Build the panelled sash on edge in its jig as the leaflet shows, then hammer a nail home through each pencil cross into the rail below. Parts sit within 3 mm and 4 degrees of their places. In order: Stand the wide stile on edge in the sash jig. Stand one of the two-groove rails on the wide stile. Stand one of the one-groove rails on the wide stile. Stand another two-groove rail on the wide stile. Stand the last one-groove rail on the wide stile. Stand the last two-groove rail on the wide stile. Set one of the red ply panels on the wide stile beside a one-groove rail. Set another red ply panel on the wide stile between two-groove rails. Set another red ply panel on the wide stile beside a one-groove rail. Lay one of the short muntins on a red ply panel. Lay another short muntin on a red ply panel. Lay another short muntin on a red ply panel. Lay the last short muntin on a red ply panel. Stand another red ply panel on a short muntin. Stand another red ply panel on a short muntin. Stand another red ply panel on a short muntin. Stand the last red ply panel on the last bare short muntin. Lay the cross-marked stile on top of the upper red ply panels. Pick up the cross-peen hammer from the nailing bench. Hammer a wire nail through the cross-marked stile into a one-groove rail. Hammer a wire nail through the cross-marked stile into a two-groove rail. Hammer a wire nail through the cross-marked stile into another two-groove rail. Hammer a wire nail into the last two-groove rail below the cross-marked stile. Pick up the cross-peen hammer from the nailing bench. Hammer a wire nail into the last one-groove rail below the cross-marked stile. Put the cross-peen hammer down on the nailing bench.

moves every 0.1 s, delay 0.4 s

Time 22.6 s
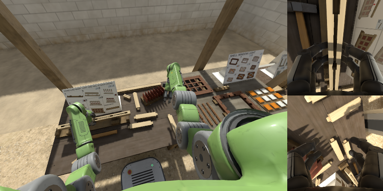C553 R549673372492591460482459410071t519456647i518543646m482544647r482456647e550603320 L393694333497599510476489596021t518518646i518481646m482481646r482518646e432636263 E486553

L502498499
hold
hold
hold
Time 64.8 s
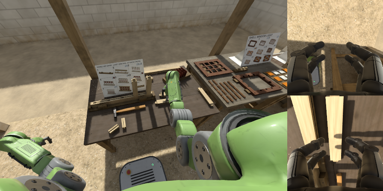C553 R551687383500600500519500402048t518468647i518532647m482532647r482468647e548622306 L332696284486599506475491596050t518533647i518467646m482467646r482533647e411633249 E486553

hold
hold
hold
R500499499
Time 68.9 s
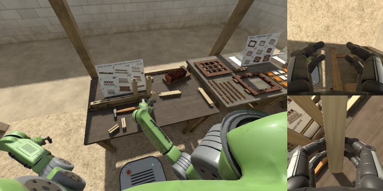C552 R504667357517560579584534457032t519477646i518524646m482524646r482477645e548639255 L332696284486599505475491596050t518533647i518467646m482467646r482533647e411633250 E486553

R450484530520483488500
R452485534519483489500
R454487536517484489500
R457490534516485490500
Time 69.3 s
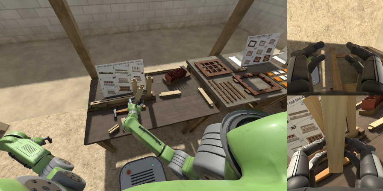C552 R485661363505535594595526485032t519477646i518524646m482524646r482477645e544640258 L332696284486599505475491596050t518533647i518467646m482467646r482533647e411633249 E486553

R470501525511489493500
R484512514506493496500
R495512505
R500505501501499500500
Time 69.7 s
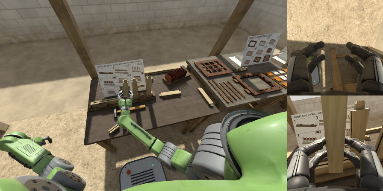C552 R461654378485507599599507515031t519477646i518524646m482524646r482477645e530640270 L332696284486599506475491596050t518533647i518467646m482467646r482533647e411633249 E486553

hold
hold
hold
hold
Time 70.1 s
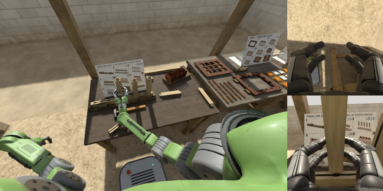C553 R454657383477500597597500523031t519477646i518524646m482524646r482477645e526641273 L332696284486599506475491596050t518533647i518467646m482467646r482533647e412633249 E486553

R502499501
R503498501
hold
hold
hold
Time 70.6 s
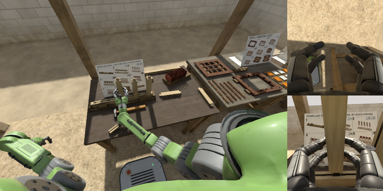C552 R454657383477500597597500523031t519477646i518524646m482524646r482477645e526641273 L332696284487599506475491596050t518533647i518467646m482467646r482533647e411633249 E486553

R500506499
R500512498501500499500
R500515498
R501514499
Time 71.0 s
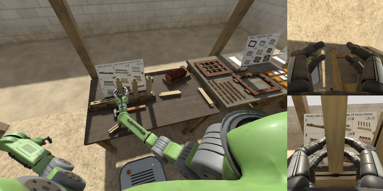C552 R454657383477500597597501523031t519477646i518524646m482524646r482477645e526641273 L332696284487599506475491596050t518533647i518467646m482467646r482533647e411633249 E486553

R501512499i501456475m501456476r501542477
R501512499
R501507499
hold
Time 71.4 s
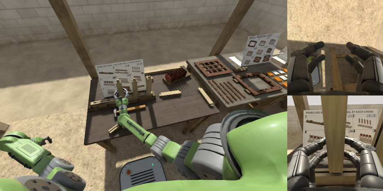C552 R454662383477499597597499523031t519477646i518524646m482524646r482477645e525641274 L332696284487599506475491596050t518533647i518467646m482467646r482533647e411633249 E486553

hold
hold
Rt500516494i501475491m501475491r501523491
Rt500499500i500499500m500499500r500501500
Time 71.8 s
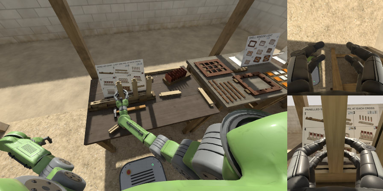C552 R454665383477499597597500523031t519477646i518524646m482524646r482477645e524641275 L332696284486599506475491596050t518533647i518467646m482467646r482533647e411633249 E486553

Ri500501500m500501500r500499500
Rt500499500i500501500m500501500r500499500
Rt500499500i500501500m500501500r500499500
Rt500498500i500501500m500501500r500499500
Rt500491500i500508500m500508500r500491500
Rt500487500i500512500m500512500r500486500
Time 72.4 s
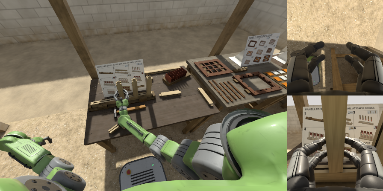C552 R454665383477499597597499523037t519474646i518527646m482527646r482474646e524641275 L332696284487599506475491596050t518533647i518467646m482467646r482533647e411633249 E486553

Rt500490500i500510500m500510500r500489500
hold
hold
hold
